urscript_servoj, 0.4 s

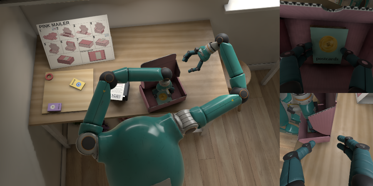R joints 24 88 26 91 131 -101 19, 415 -394 972, 0 70 -72, 100 1 0, 58, tips 0 -38 145, 12 37 147, -12 37 147. L joints 134 3 -86 76 103 -79 14, 342 -228 832, 0 0 -100, -8 100 0, 73, tips 0 46 145, 12 -44 146, -12 -44 146. Torso joints 365. Base. Camera -302 57 2286, 43 -9 -90, -27 -96 -3
servoj([0.4194, 1.5395, 0.4493, 1.5917, 2.2884, -1.7543, 0.3265]) # right
rq_move(137) # right
set_thumb([0.000, -0.038, 0.145]) # right
set_index([0.012, 0.037, 0.147]) # right
set_middle([-0.012, 0.037, 0.147]) # right
servoj([2.3314, 0.0447, -1.4978, 1.3250, 1.7979, -1.3770, 0.2490]) # left
rq_move(107) # left
set_thumb([0.000, 0.046, 0.145]) # left
set_index([0.012, -0.044, 0.146]) # left
set_middle([-0.012, -0.044, 0.146]) # left
set_torso([0.365])
set_base([0.000, 0.000, 0.0000])

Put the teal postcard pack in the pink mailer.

servoj([2.3241, 0.0501, -1.5023, 1.3374, 1.7899, -1.3640, 0.2533]) # left
rq_move(53) # left
set_thumb([0.000, 0.060, 0.145]) # left
set_index([0.012, -0.057, 0.146]) # left
set_middle([-0.012, -0.057, 0.146]) # left
set_base([0.000, 0.000, -0.0001])
